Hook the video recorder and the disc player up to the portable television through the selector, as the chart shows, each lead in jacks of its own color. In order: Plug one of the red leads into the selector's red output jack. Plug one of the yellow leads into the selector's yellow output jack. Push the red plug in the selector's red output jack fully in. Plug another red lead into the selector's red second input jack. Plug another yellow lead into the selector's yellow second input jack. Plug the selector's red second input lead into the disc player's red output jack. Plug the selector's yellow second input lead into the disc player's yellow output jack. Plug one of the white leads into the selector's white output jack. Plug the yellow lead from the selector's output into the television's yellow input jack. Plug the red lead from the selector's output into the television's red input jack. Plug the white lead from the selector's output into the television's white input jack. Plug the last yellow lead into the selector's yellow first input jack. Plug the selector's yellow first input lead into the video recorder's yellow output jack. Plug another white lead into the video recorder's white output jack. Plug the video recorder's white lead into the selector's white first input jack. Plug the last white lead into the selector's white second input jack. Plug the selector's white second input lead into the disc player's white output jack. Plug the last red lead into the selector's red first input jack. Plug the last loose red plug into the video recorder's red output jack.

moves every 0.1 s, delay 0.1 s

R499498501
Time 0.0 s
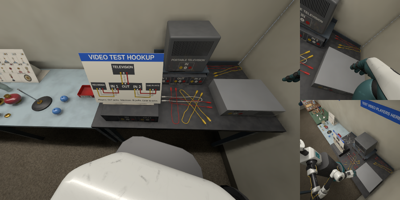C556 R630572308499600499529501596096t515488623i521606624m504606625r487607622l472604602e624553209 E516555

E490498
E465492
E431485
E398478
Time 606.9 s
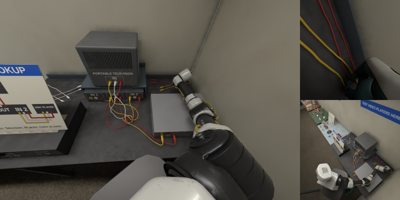C549 R582643426551585511478500598000t515542622i517554623m506543566r490541559l479540553e568600316 E462545

Rt501507498m500501498r500501498l500501499
Rm500501498l500501499
Ri501492497r500501499
R499492497500500501500
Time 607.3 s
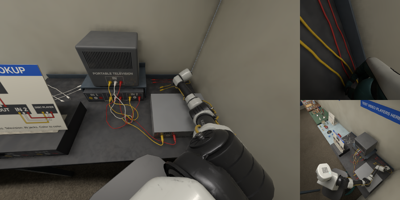C549 R582643426551585511478500598000t515544622i517553623m506545564r490542557l478542552e568600316 E462545

R497485497499499503500t500502499i500497499
R496479496499498505500t500501500i500499500
R495478495499498505500t500502499i500497499
R500500499500500499500t500499502i500502502m500498511r500497510l501497508
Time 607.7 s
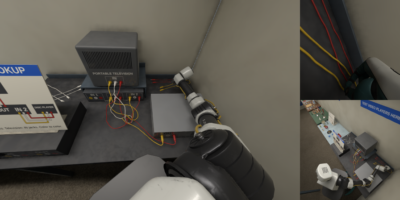C549 R581639425548587511477500597000t515543622i517553623m506545563r490543556l478542551e571598316 E462545

hold
Rt500500502i500500502
R500496499t500502501i500497501l500500502
Rt500502500i500495500
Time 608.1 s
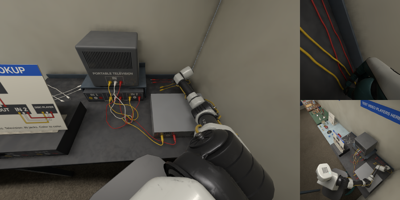C549 R581639425549587511477501597000t515541624i517555626m507543573r490540566l479539559e570599316 E462545

Rt500503499i500497499
Rt500500499i500501499
Rt500493500i499507500
Rt500488500i499510500
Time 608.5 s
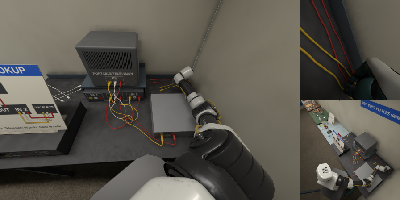C549 R581639425549587511477501597000t515542625i516554626m506543574r490540566l479539559e570599316 E462545

Rt500489500i499509500
hold
hold
hold
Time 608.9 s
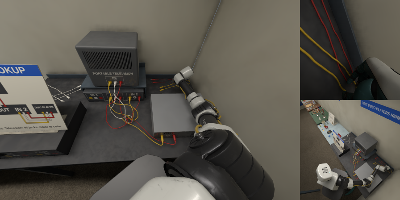C549 R581639425549587511477501597009t515530625i515564626m507543574r490540566l479539559e570599316 E462545

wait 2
R501501498501501499500
R502505498
R502508498501501498500
R502506499
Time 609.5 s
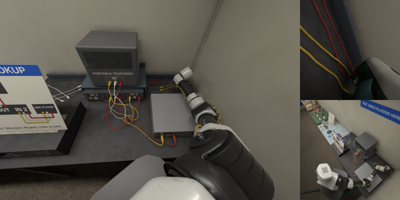C549 R581641425550586511478500598010t515529625i515564626m507543574r490540566l479539559e569599316 E462545

R501503499
hold
hold
R500500498t501499500
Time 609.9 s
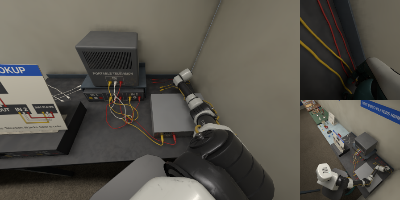C549 R582643425551585511478500598010t514529624i515564625m507543574r490540566l479539559e568600316 E462545

hold
hold
Ri500501500
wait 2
Rt501505500i500496500
hold
Ri501495500
Rt501505500i501494500
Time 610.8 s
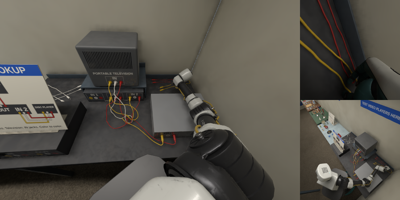C549 R582643426551585511478500598006t515533624i515563626m507543574r490540566l479539559e568600316 E462545

Ri501493500
Rt500504500i501492499
Rt500504500i501490499
Rt500504500
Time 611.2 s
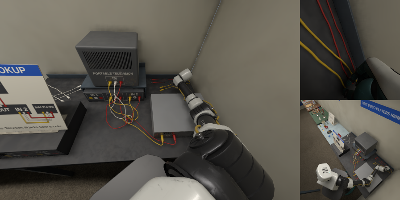C549 R582642426551585512478500598000t515537624i516558626m507543574r490540566l479539559e568600316 E462545

Rt500504500
Rt500502499i501493498
Rt501509497i502487496m500500499r500501498l500500499
Rt501515494i503482493m500500497r500500497l500500497
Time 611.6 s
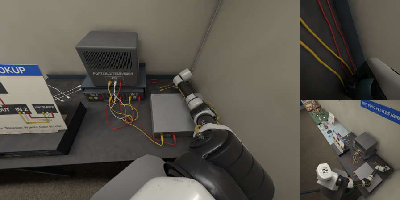C549 R582643426551585512478500598000t515540624i517551625m507543574r490540566l479539559e568600316 E462545

Rt502518493i503482492r500500497l501500497
Rt502518493m500500497r500500497
Ri502483492m500500497r500500497l501501498
Rm500500497r500500497l500500498
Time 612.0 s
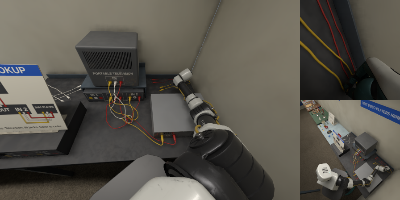C549 R582642426551585512478500598000t513543623i518547625m507543570r490540562l479539556e568600316 E462545

Rt504516494m500500497r500500497l500500498
R501499498l500500498
R500496498t504510497i501491496m500500501r500501500l500501500
R500492499t503497499i499505500m500500505r500501503l500500503
R499488501t503489501i498514501m500500506r500499504
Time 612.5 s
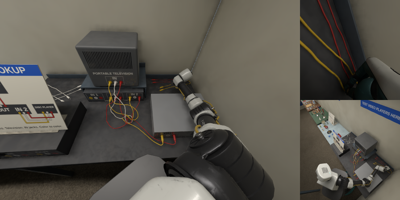C549 R582643425551585511478500598000t512543624i517548624m507543567r490540559l479540554e568600316 E462545

R498485503501498501500t502489501i498513501m500500505r500498504
R496488507502496504500t501492501r500499503l500500502
R495492511504494507500
R495495513504493508500l500500502
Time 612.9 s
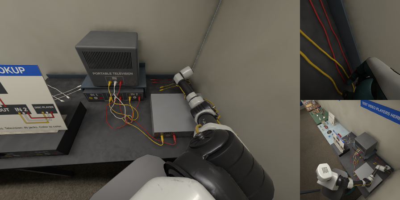C549 R581639427549586513476499597005t515532624i515561626m507543574r491539564l479540557e569599317 E462545

R495496513504493508500r500501501
R496498511504494506500
R497500508503496505500
R498502504l500499501
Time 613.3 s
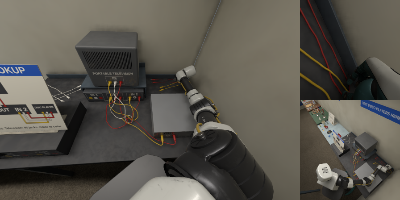C549 R579638433538590522468491594007t515531624i515562626m507543574r490540566l479540559e567596319 E462545

R498502502501499501500
hold
hold
hold
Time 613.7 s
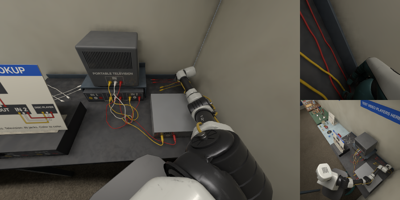C549 R578640435536590524466489593007t515531624i515562626m507543574r490540566l479539560e565596321 E462545

hold
R500498498
R500499498
R500502499
R499504499
R499506499
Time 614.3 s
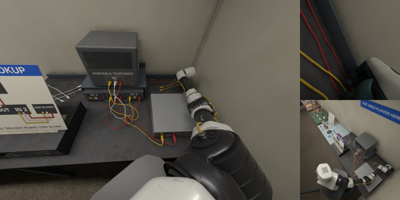C549 R578641436536590524466489593007t515531624i515562626m507543574r490540566l479539560e564596321 E462545

R499504498
hold
R501503498t502500500
hold
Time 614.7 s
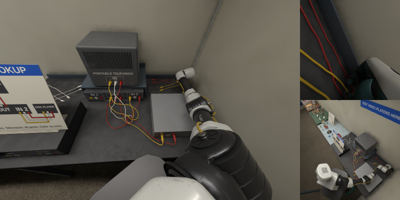C549 R578642436536590524466489593007t513531624i515562626m507543574r490540566l479539560e563596322 E462545

hold
Rt503500501
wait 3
Rt502506500i501494500
Rt501506500
Rt501504500i501493500
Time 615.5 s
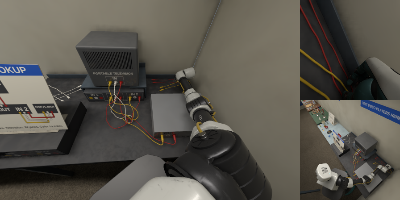C549 R578642436536590524466489593004t514532625i516559626m507543574r490540566l479539560e563596322 E462545

Rt501501499i500494499
R500503499i501494499
Ri501495499
Ri501496499
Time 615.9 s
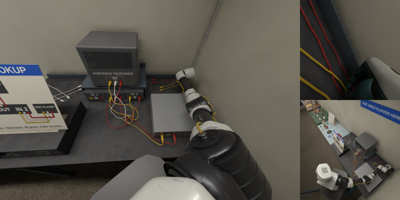C549 R578642436536590524466489593000t513533624i517551625m507543574r490540566l479539560e563596322 E462545

Rt502501500
hold
Ri500499500
hold
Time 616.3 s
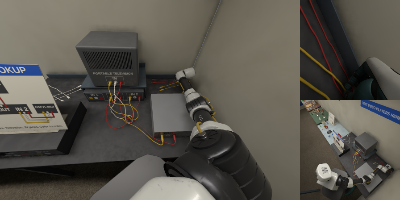C549 R578642436536590524466489593000t513533624i517549625m507543574r490540566l479539560e563596322 E462545

Rt502507499i500497499l500501499
Rt503515496i502490496m500500497r500500497l501500498
Rt504520494i503485493l501500497
Rm500500497r500500497l501500497
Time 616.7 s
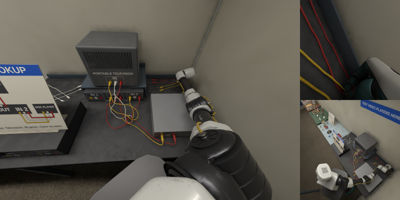C549 R578642436536590524466489593000t513536624i518546624m507543572r491540564l479539558e563596322 E462545

Rm500500497r500500497
Rm500500497l500500498
Rm500500497r500500497l500500498
R499499497m500500497l500500498
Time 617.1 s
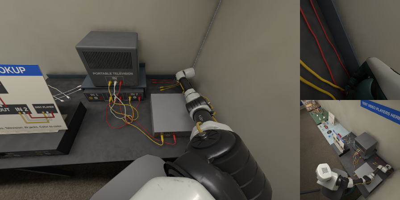C549 R578642436536590524466489593000t513538623i518546624m507543569r491540561l479539555e563596322 E462545

R499495496500500501500m500500497r499500497l500501498
R498490494m500500497r499501498l500501498
R497484491l500501498
R495481489499499500500m500501498r500501499
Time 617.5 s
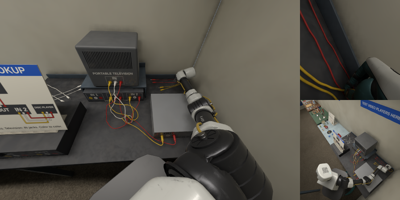C549 R578640434535591524466489593000t513539623i517546624m507543565r490540558l479540553e565596320 E462545

R493481488497498499500r500501499l500501499
R490481488495497499500m500501499r500501499
R489482488494497499500m500501499r500501499l500501499
R489482489495497499500r500501499
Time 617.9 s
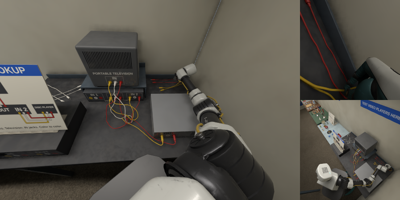C549 R574634431536591521463493593000t513539623i517546624m507545563r490542557l478541551e571595318 E462545

R490485489495497499500r500502499
R493487490496498499500
R495490492497498500500
R497493495498499500500
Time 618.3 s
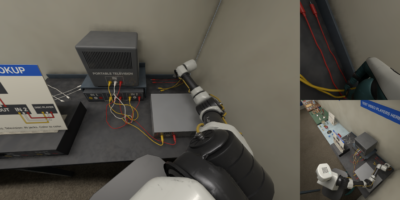C549 R571629427536592516460499592000t513539623i517546624m507545562r490543556l478542551e574593317 E462545

hold
R499497498
hold
hold
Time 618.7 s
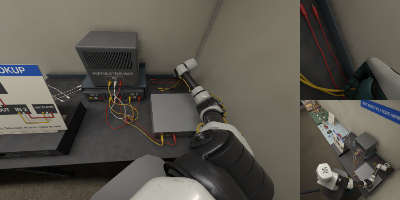C549 R570628426536592515460501591000t513539623i517546624m507545562r490543556l478542551e574592318 E462545

hold
R496491496499500500500
R493484494498500500500
R489477492496500501500
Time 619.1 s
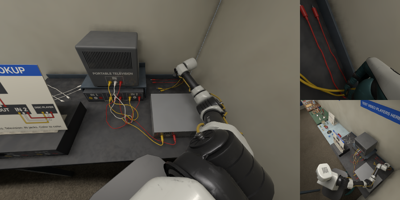C549 R570627426536592515459501591000t513539623i517546624m507545562r490543556l478542551e574592318 E462545

R487475489495500501500
R485472487494499501500
R484470486494499500500
R484469486495499500500
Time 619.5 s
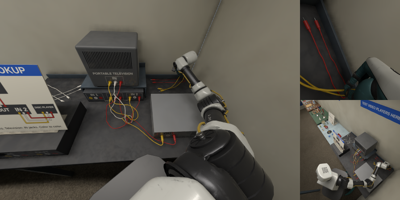C549 R564617422535593509459507591000t513539623i518546624m507545562r490543556l478542551e575590319 E462545

R484469486496498500500
R485468485497497499500
R485467484497497499500
R485467484498497499500
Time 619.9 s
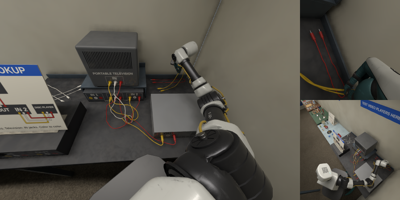C549 R558606416536593505456512589000t513539623i518546624m507545562r490543556l478542551e574587321 E462545

R486465486500497500500
R487465487501497500500
R487464488502497500500
R487465488503497500500
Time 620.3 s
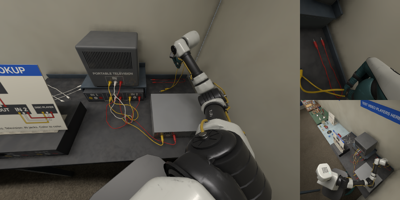C549 R553593411536593507453512587000t513539623i518546624m507545562r490543556l478542551e574583323 E462545

R488465488503496500500
R489465488504496500500
R489465489505496500500
R490465490506497501500
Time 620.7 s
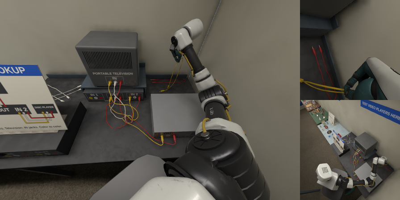C549 R548579408536592513448508585000t513539623i518546624m507545562r490543556l478542551e574580325 E462545

R489464490506496501500
R489464490506496501500
R488464490507496501500
R490465489508496502500
